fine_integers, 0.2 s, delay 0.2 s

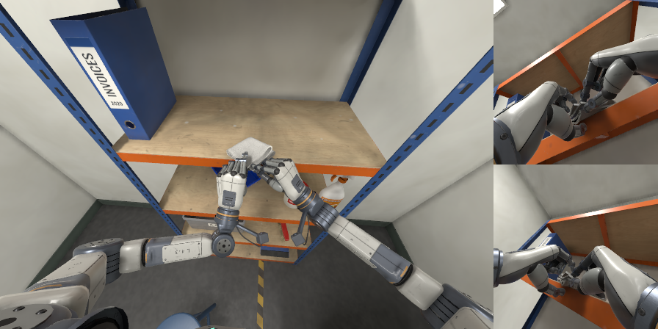R 429 6 1311, 52 83 -20, 11 17 98, 0, tips 14 37 125, 16 52 126, 6 45 63, -10 43 56, -22 42 51. L 448 38 1308, 99 -16 -5, -5 -2 -100, 28, tips 15 -17 124, 15 -77 125, 6 -43 74, -10 -40 66, -22 -39 60. Camera 119 7 1666, 67 6 -74, 8 -100 0
42863,630,131127,6083,21096,17162,0,1395,3717,12523,1641,5230,12585,633,4473,6275,-975,4299,5591,-2195,4184,5103,44809,3802,130759,-11816,13499,-13188,2793,1471,-1705,12426,1516,-7688,12541,589,-4309,7450,-970,-4007,6599,-2157,-3932,5954

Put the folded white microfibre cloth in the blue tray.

42865,629,131125,6083,21095,17162,0,1655,5548,11849,1940,3358,11778,634,4476,6267,-984,4321,5575,-2145,4116,5129,45104,4376,130759,-11812,13524,-13189,2768,1462,-1719,12427,1445,-7683,12549,589,-4317,7469,-973,-3995,6597,-2096,-3933,5951
